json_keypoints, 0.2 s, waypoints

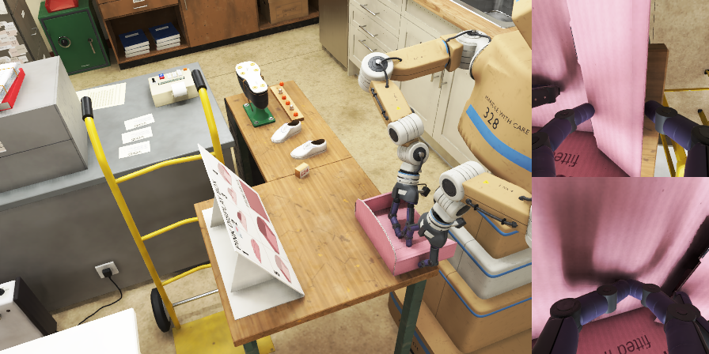R 397 3 14, 36 43 -83, -15 90 40, 0, tips 0 2 142, 0 10 147. L 404 102 37, 17 -17 -97, 3 99 -17, 48, tips 0 31 146, 0 -34 146. Base. Camera 930 716 1026, -17 -73 -67, -94 31 -10
{"right": {"points": [353.6, -48.8, 113.7, 398.2, -6.5, 10.2, 395.1, 11.6, 18.2], "thumb": [0.0, 1.8, 142.0], "index": [0.0, 10.4, 146.7]}, "left": {"points": [383.7, 122.2, 153.6, 405.3, 135.0, 31.4, 403.2, 68.2, 42.9], "thumb": [0.0, 30.9, 145.6], "index": [0.0, -33.6, 145.8]}, "base": [0.0, 0.0, 0.000]}

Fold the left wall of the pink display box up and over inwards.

{"right": {"points": [353.1, -49.1, 107.4, 396.9, -8.3, 2.9, 393.9, 9.9, 10.7], "thumb": [0.0, 20.0, 129.6], "index": [0.0, -30.6, 118.8]}, "left": {"points": [382.7, 107.4, 148.8, 404.6, 134.1, 30.0, 402.8, 74.3, 31.3], "thumb": [0.0, 27.9, 145.1], "index": [0.0, -28.2, 145.3]}}
